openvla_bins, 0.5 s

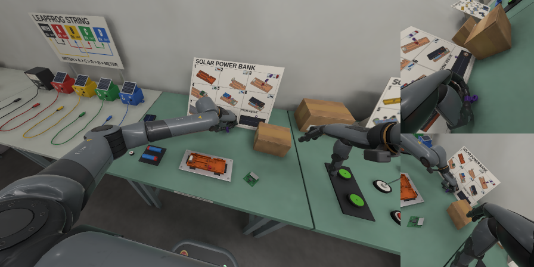R 346 59 420, 0 67 74, -13 -73 67, 96, tips 17 -13 122, 29 106 123, 6 107 125, -18 107 121. L 138 -28 739, 8 53 85, -90 40 -17, 1, tips 17 -32 107, 25 -56 108, 6 -44 72, -13 -40 64. Base. Camera 533, 0 -68 -74

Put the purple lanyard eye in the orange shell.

128 128 128 128 128 128 255 128 128 128 128 128 128 128 128 128 128 128 128 128 123 123 128 128 128 1 128 127 128 128 129 128 128 128 125 128 128 124 128 128 128
